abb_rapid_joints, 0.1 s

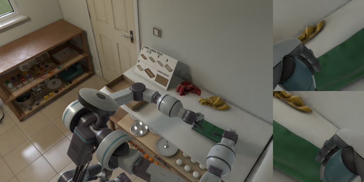R joints 119 81 -87 93 84 -47 8, 765 -591 863, 5 0 -100, 99 11 5, 50, tips 21 23 153, 30 93 155, 5 93 155. L joints 120 -10 -88 77 44 -94 92, 743 -355 860, 5 1 -100, -99 -11 -5, 50, tips 22 -22 154, 30 -93 155, 6 -93 154. Torso joints 304. Base. Camera -259 -816 2293, 47 53 -71, 71 -70 -6
T_ROB_R: MoveAbsJ [119.0,81.3,-86.8,93.0,83.9,-47.5,7.7], vmax, fine, tool0;
T_ROB_R: g_MoveTo 49.9;
T_ROB_R: Set_thumb [21.4,22.6,152.9];
T_ROB_R: Set_index [29.5,92.9,154.5];
T_ROB_R: Set_middle [5.5,93.0,154.7];
T_ROB_L: MoveAbsJ [119.5,-10.2,-88.1,77.2,44.0,-93.7,91.6], vmax, fine, tool0;
T_ROB_L: g_MoveTo 50.4;
T_ROB_L: Set_thumb [21.8,-22.2,153.6];
T_ROB_L: Set_index [29.5,-92.8,154.6];
T_ROB_L: Set_middle [6.2,-93.1,154.5];
Set_torso [303.9];
Set_base [0.0,0.0,0.0];

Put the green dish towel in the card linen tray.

T_ROB_R: MoveAbsJ [117.2,81.1,-87.2,93.1,83.1,-45.5,8.3], vmax, fine, tool0;
T_ROB_R: Set_thumb [21.4,22.0,153.4];
T_ROB_R: Set_index [29.6,92.7,154.5];
T_ROB_R: Set_middle [5.4,93.4,154.3];
T_ROB_L: MoveAbsJ [118.1,-10.5,-88.9,76.8,42.7,-92.8,92.2], vmax, fine, tool0;
T_ROB_L: g_MoveTo 50.1;
T_ROB_L: Set_thumb [21.6,-22.0,153.6];
T_ROB_L: Set_index [29.6,-93.1,154.6];
T_ROB_L: Set_middle [6.2,-93.5,154.6];
Set_base [0.0,0.1,0.0];
